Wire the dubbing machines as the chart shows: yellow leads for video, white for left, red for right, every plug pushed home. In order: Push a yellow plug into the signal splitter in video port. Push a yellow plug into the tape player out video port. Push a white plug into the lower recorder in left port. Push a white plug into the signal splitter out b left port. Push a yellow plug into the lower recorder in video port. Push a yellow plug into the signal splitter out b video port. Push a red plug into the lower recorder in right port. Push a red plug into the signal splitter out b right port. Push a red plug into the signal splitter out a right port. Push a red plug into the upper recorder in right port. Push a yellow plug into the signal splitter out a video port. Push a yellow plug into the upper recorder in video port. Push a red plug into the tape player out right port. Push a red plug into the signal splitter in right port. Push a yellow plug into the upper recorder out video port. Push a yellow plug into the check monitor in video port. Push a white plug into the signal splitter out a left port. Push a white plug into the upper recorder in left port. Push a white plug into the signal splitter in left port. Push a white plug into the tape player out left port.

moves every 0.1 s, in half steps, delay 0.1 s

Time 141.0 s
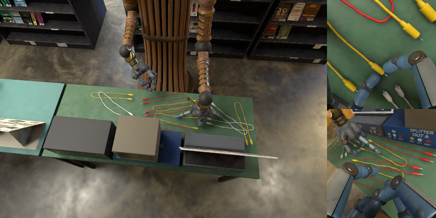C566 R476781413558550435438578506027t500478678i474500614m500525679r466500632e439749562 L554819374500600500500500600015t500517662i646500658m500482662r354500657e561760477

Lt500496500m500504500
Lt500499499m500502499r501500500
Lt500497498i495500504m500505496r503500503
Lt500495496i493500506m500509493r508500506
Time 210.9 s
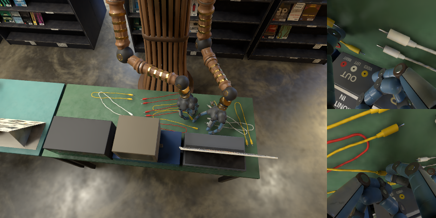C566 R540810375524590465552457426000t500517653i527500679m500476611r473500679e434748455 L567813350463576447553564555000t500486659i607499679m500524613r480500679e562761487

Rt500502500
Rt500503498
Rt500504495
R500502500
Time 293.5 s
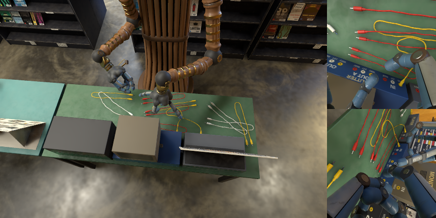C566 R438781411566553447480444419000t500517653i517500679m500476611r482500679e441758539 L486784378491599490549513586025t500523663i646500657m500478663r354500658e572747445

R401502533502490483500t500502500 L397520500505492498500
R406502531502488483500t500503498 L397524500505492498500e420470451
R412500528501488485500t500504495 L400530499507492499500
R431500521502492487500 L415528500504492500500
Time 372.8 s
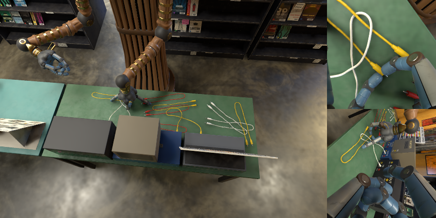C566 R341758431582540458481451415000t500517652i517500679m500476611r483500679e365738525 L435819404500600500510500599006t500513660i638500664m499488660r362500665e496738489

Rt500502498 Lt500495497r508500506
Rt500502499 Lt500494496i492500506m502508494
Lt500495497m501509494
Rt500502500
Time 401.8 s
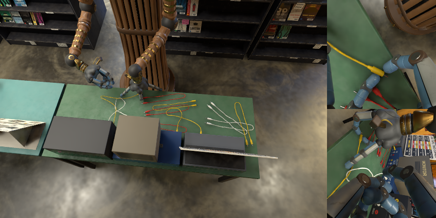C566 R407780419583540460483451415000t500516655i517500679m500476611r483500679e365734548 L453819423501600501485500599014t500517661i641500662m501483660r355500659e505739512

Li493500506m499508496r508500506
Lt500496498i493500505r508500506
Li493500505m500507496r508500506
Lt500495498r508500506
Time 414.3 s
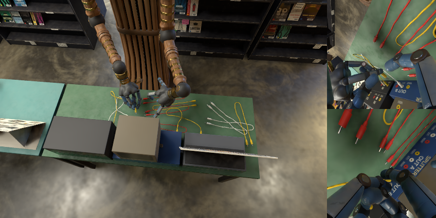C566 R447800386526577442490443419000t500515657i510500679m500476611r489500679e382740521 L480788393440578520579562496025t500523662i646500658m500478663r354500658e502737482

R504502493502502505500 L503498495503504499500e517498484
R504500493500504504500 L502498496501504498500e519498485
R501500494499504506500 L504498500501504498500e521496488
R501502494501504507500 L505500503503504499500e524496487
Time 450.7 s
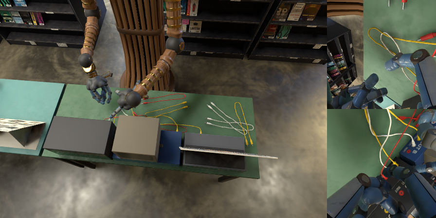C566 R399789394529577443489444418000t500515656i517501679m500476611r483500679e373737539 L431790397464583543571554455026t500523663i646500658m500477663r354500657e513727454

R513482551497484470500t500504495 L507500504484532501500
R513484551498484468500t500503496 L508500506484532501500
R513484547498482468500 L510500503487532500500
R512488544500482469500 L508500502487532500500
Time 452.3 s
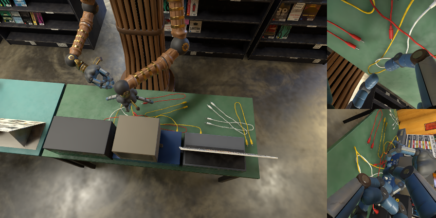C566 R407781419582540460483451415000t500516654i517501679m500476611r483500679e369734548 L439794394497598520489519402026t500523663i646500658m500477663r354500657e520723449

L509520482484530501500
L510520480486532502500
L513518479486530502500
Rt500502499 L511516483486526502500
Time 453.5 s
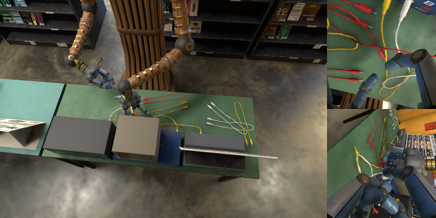C566 R407781419582540460483451414000t500516655i517501679m500476611r483500679e369734548 L443802385500600500450500414026t500523663i646500658m500477663r354500657e527720447

Rt500504495
R504498502 L502500501
hold
L502498501
hold
Rt500502498
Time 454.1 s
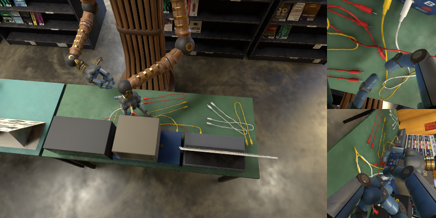C566 R407781419582540460483451414000t500517652i517501679m500476611r483500679e369734548 L443802385500600500450500414026t500523663i646500658m500477663r354500657e527720447

Rt500502499 L503506499
L507518495
Rt500502499 L512528490498498499500
Rt500502500 L513534487
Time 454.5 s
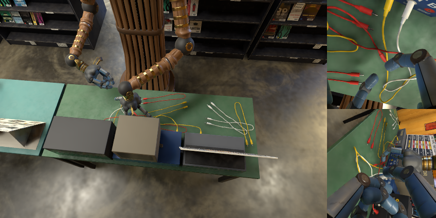C566 R407781419582540460483451414000t500517654i517501679m500476611r483500679e369734548 L444805384500600500450500413026t500523663i646500658m500477663r354500657e526720447

Rt500502500 L510536489
Rt500502498 L505534494
Rt500504495 L502532501
Rt500504494 L502530505
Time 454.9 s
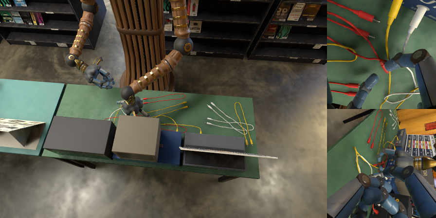C566 R407781419582540460483451414000t500515656i517501679m500476611r483500679e369734548 L446814382500600500451500413026t500523663i646500658m500477663r354500657e525720446

Rt500504495 L505524507
Rt500503496 L511514510t500500499
L514506516
L517504520
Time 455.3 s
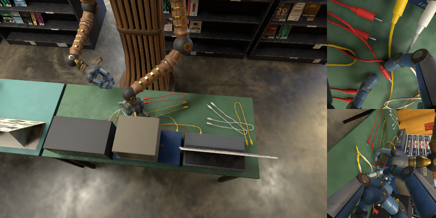C566 R407781419582540460483451414000t500517652i517501679m500476611r483500679e369734548 L447817383500600499450499413026t500524663i646500657m500477663r354500657e524721448

L520504519t500499500
Rt500502499 L521502515t500498500
L518500513
Rt500502499
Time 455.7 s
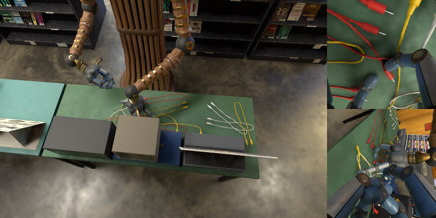C566 R407781419582540460483451414000t500517653i517501679m500476611r483500679e369734548 L451818386500600499450499413026t500523663i645500658m500477663r354500657e527723452

Rt500502499 Li501500500
Rt500502500
Rt500502500
hold
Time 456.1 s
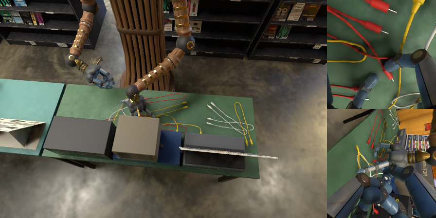C566 R407781419582540460483451414000t500516655i517501679m500476611r483500679e369734548 L451818387500600500450500413025t500522663i646500657m500477663r354500657e528724453

Rt500504495
hold
Rt500504494 L493498501500506500500t500500501
L484496501500512500500
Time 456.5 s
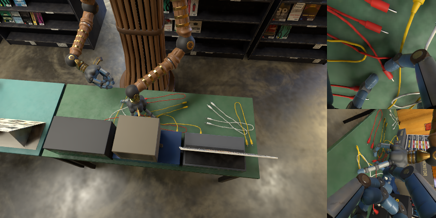C566 R407781419582540460483451414000t500516654i517501679m500476611r483500679e369734548 L451818387500600500450500413025t500522663i646500657m500477663r354500657e528723453

L482496504500518500500
L486500511500520500500t500501500e505486476
L493504510500514500500e509482473
Rt500502498 L499508506e505486480
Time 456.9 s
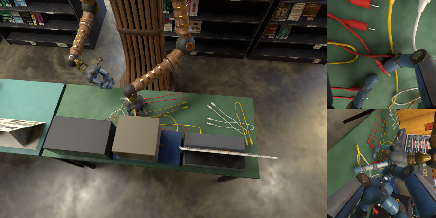C566 R407781419582540460483451414000t500517652i517501679m500476611r483500679e369734548 L448818388501600500439500421025t500522663i646500657m500477663r354500657e528721449

Rt500502499 L501506503
hold
Rt500502500
Rt500502500
Rt500502500 Lt500498500m499502500
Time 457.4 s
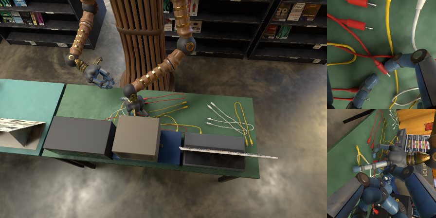C566 R407781419582540460483451415000t500516654i517501679m500476611r483500679e369734548 L448819388500600500438500421025t500523663i646500657m500478663r354500657e529720446

Rt500503498 Lt500493500m500508500
Rt500504495 Lt500499500m500501500
Lt500496498i497500502m500506497r504500503
Rt500504494 Lt500493496i493500506m500510494r507500506
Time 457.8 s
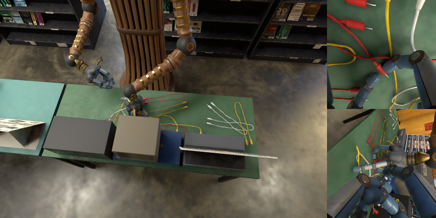C566 R407781419582540460483451414000t500516655i517501679m500476611r483500679e369734548 L447819388500600500438500421017t500519662i646500657m500482662r354500658e529720446

Lt500492496i492500506m500512493r508500506
Li492500506m500508495r508500506
Lt500495497i492500506m500506496r508500506
Rt500502498 Li492500506r508500506
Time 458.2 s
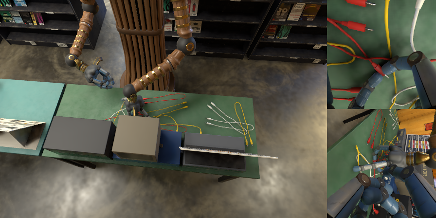C566 R407781419582540460483451415000t500517652i517501679m500476611r483500679e369734548 L447819388500600500438500421006t500515660i640500662m500489659r361500663e529720446

Rt500502499 Li492500506
Lr508500506
Rt500502499 Lt500495498i492500506
Rt500502499 L504498502
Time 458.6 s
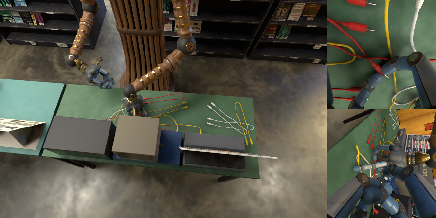C566 R407781419582540460483451415000t500517653i517501679m500476611r483500679e369734548 L447819388500600500438500421006t500514660i639500663m500489659r362500664e529720446

Rt500502500 L504492502t500495497m500507496
Rt500502500 L502486501t500495497i492500506r508500505
Rt500502498 L502482501i492500505r508500505
Rt500504495 L501480503i492500505m500508495r508500505
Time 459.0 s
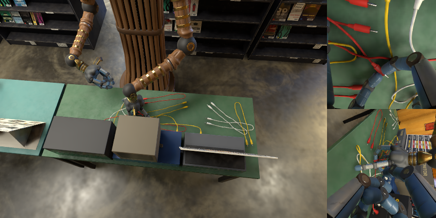C566 R407781419582540460483451414000t500515656i517501679m500476611r483500679e369735548 L447816388500600500438500421005t500513661i632500669m499488660r370500669e529720446

Rt500504494 L502480505t500494497i492500505r508500505
Rt500504495 L501484503i492500505r509500505
Rt500503496 L502492501
Lt500494496i497500501m501510494
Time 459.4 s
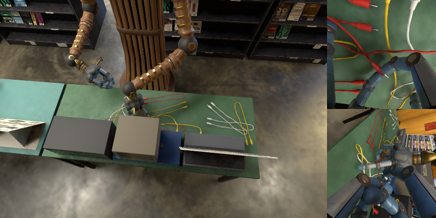C566 R407781419582540460483451415000t500517652i517501679m500476611r483500679e369734548 L448813388500600500438500421005t500513662i622500675m499488661r379500675e531719446

Lr503500501
hold
R502500501t500502499 L501488503503496504500t500493495i497500501r503500501
R506502501 L502472505504488504500
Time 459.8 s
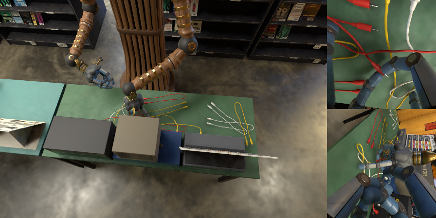C566 R407781419582540460483451414000t500517652i517501679m500476611r483500679e369734548 L448813388500600500439500421004t500513662i620500675m500489661r383500676e531719446

R509502500t500502499 L502458505506480505500t500494496i496500502m500509494
R510502498t500502499 L504452506510474507500m500508494
R513502497t500502500 L504458506509474509500m500508495
R513502497t500502500 L503470508509474509500t500495496m501507495
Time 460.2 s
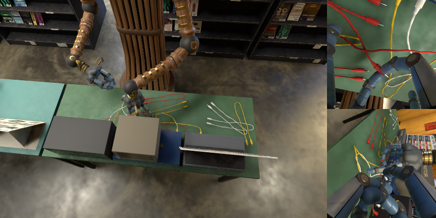C566 R409781418582540460483451415000t500516654i517501679m500475611r483500679e369735548 L448804389494600505452502412004t500513662i616500677m499488662r384500677e533720448

R511502496 L503480508512472508500t500495497
R510504498t500504495 L502488505512472508500m500506496
R511506496 L500494504510474507500t500496497m500506496
R513504496t500504494 L503496504510474507500
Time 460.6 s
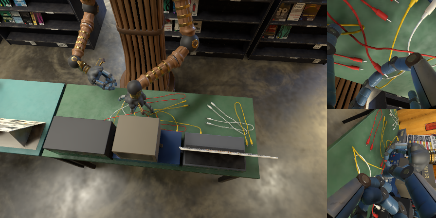C566 R411783418582540460483451414000t500516655i517501679m500476611r483500679e370735547 L448800391486598511471506404005t500513663i615500677m500488662r384500677e534722453

R515504496 L504496504510474507500m500505497
R515506496 L502496505509474509500t500496497i502500499r499500500
R515506496 L502496505509474509500t500497498i503500498r497500499
R515504496 L503496504510474507500i505500498m500504497r496500498
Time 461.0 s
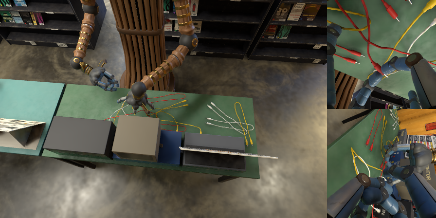C566 R415784416583540460483451414000t500517652i517501679m500476611r483500679e370735546 L448799391477596514491512401005t500513663i616500677m500488662r383500677e533725458

R515504496t500502499 L503496504510474507500i505500497m500504498r495500497
R516506495 L503496504509472509500i506500497m500503498r495500497
R516506495t500502499 L502496505509472509500i506500497r494500497
R515506496t500502499 L504498506510474507500t500498498i506500497r494500497
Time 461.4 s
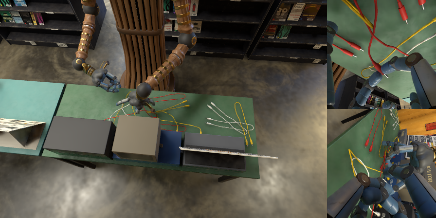C566 R418785415583540460483451414000t500517653i517501679m500476611r483500679e371736545 L448799392468593516510520403005t500513663i623500674m500488663r378500674e532728464

R515506496t500502500 L504498506510474507500i506500497m500502498r494500497
R515506496t500502500 L502498505510474507500t500498499i505500496r494500496
R517506497t500503498 L502498505508474506500i505500497r495500497
R517506497t500504495 L502498505509474509500t500497498i502500498m500504497r498500499
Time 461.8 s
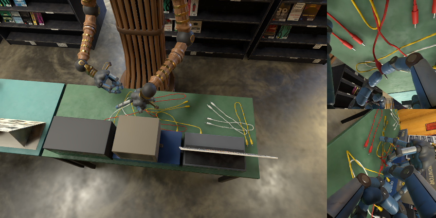C566 R422787414583540460483451414000t500515656i517501679m500476611r483500679e371736543 L448798392459590515528528408006t500513663i629500670m500487663r370500670e529731471

R516504495e496502489 L502498505509474509500i498500501m500505497r502500501
R513504496t500504495 L502500505510474507500i496500502r504500502
R515506496t500503496 L499500506510474507500i497500502r504500502
R514506494 L499500506510472507500t500498499
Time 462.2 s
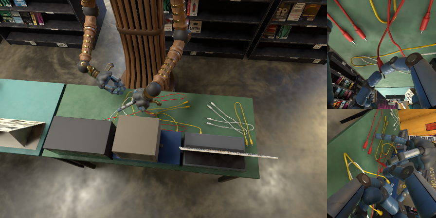C566 R425788412583540460483451414000t500517653i517501679m500476611r483500679e371736542 L448798393451586512544537418003t500512662i628500670m500488662r372500671e524735479

R515506492 L502500505509472509500t500501502i518500487m500498502r482500487
R516506495 L504500506509474509500t500502502
R517506497t500502498 L502500505510474507500
R515506496t500502499 L501500507510474507500
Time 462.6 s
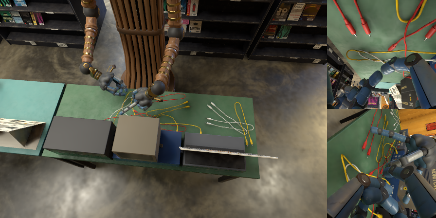C566 R429790410583540460483451414000t500517652i517501679m500476611r483500679e372737540 L448798393443582507557546432003t500512663i643500660m500489663r357500660e515738489

R513506496 L501498507510474507500m500499500
R513504497t500502500 L500498504508474506500
R513504497 L499498506508474506500e402494527
R513504497t500502500 L498498508510474507500
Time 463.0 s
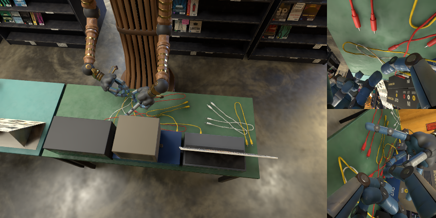C566 R432792409582540460483451414000t500516654i517501679m500476611r483500679e372737539 L448798393437577500566554448004t500512663i646500658m500488663r355500658e497739497

R513502497t500502498 L501500507511474505500
R513502496t500504495 L504500506511474505500e440490517
R511502496 L504498506510474507500
R508504497t500504495 L501500507510474507500
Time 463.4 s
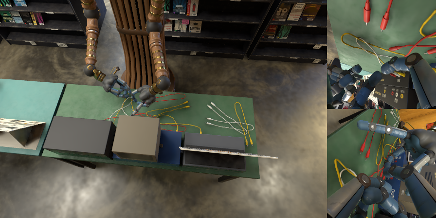C566 R434792408583540460483451415000t500516654i517501679m500476611r483500679e373737537 L448798394433574492572562468005t500512663i646500658m500488663r355500658e480737501

R508504497t500503496 L501500507510474507500
R510502498 L501500507510474507500
R510500498 L502498505508474506500
R508502497 L500498504510474507500e451482509
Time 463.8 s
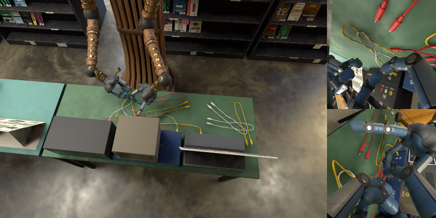C566 R436793407583540460483451414000t500517652i517501679m500476611r483500679e373738536 L449798395431570484572568487005t500512663i646500658m500488663r355500658e469734505

R507502499t500502499 L500500504510476507500
R507502499 L502500505508478506500
R509502500t500502499 L501500507506480505500
R508502502t500502499 L500498504504484504500
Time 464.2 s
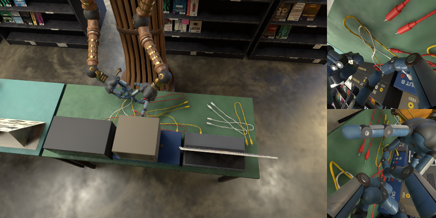C566 R437794407583540460483451414000t500517653i517501679m500476611r483500679e374738535 L449798395431568475569572505005t500512663i646500658m500488663r355500658e459730507

Rt500502500 L501498503504492502500
R502500501t500502500
Rt500503498 L502500501500500500500
R502498501t500504495
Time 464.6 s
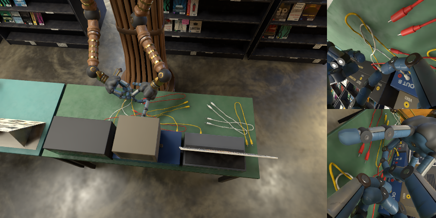C566 R438794407582540460483451415000t500515656i517501679m500476611r483500679e374738535 L449798395431567473568573510005t500512663i646500658m500488663r355500658e456729508

hold
R487492509t500504495 L504496502499506497500t500506500m500494500
R464480518t500503496 L508494502496514494500t500510500m500489500
R445470526 L511494501491522491500e533514492
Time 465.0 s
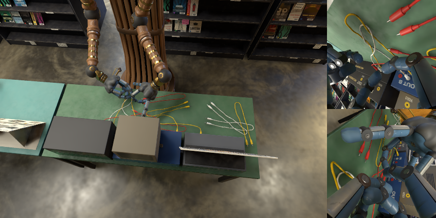C566 R436793408582540460483451414000t500517653i517501679m500476611r483500679e374738536 L449797395431568475569572508011t500516663i646500658m500485663r355500658e457729508

R432464533 L513494502489528490500
R431462535 L514494503490530488500
R435464532t500502498 L513492502491530487500
R446470527t500502499 L510492503491530487500e549518487
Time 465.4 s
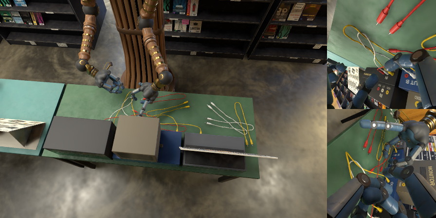C566 R421785414582541460483451415000t500517652i517501679m500476611r483500679e371736543 L451796396433573484575565488025t500522663i646500658m500477663r355500658e466733506

R456478521 L511494501490530488500
R471486513t500502500 L512494499490530488500
L512496499490530488500
R501498503t500502500 L511496501492532489500e557510479
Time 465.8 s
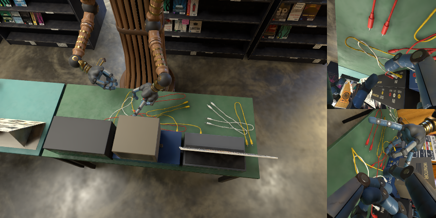C566 R412781418582540460483451415000t500516654i517501679m500476611r483500679e370735547 L454795396439579494575556465025t500522663i646500658m500477663r355500658e478737504

R502498501500498500500t500502498 L511494501492532489500
Rt500504495 L512494499490530488500
R501500503 L512496499490530488500
Rt500504495 L509496500490530488500
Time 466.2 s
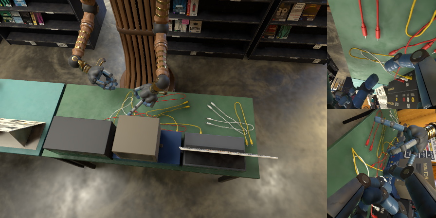C566 R412781418583540461483451414000t500516654i517501679m500476611r483500679e370735547 L456795396446584502569546444025t500522663i646500658m500477663r355500658e491739499

Rt500503496 L507496499490530488500
R502498501 L505494498490530488500
L505494498490530488500
L505496498489530490500
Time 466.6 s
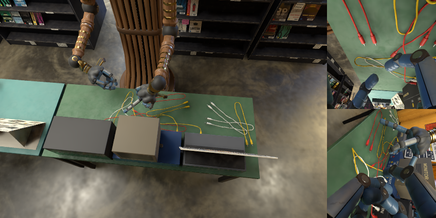C566 R412782418583540461483451414000t500517652i517501679m500476611r483500679e370735547 L458794396456590508558535426025t500522663i646500658m500477663r355500658e507739493

Rt500502499 L505496498489530490500
L504494497490530488500
Rt500502499 L504494496490530488500
Rt500502499 L504496496490530488500e545486460
